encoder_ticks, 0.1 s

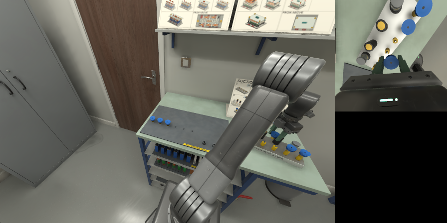R joints 31 43 67 0 71 30, 523 -350 1019, 0 1 -100, -88 -48 0, 38. Torso joints 480. Base. Camera -88 29 1533, 73 28 -63, 36 -93 0
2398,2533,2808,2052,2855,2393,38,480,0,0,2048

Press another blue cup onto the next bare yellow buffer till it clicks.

2428,2565,2767,2047,2859,2378,29,480,0,0,2048
